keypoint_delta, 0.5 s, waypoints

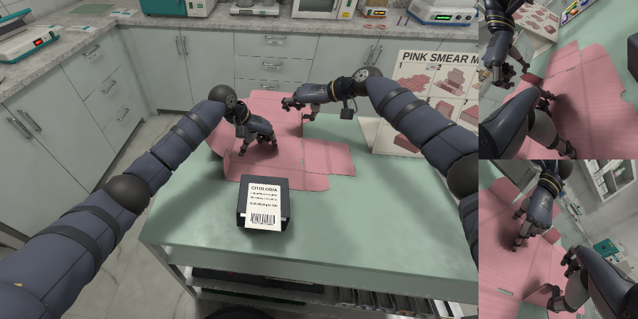R 188 439 580, -16 94 29, -92 -25 30, 27, tips 16 19 106, 16 79 108, 6 44 74, -10 40 66, -21 39 60. L 64 498 481, 0 100 1, -96 1 -29, 72, tips 15 13 123, 15 -104 124, 6 -44 73, -10 -41 64, -22 -39 58. Base. Head 0 49. Camera 1380, 0 75 66, 100 0 0

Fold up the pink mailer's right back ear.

R460540513503501497495498500t503496501i500500501m500500500r500501500l500500500 L498516503503499498494501496t500497501i500502500m500500499r500500499l500500499 B500500500 E500499
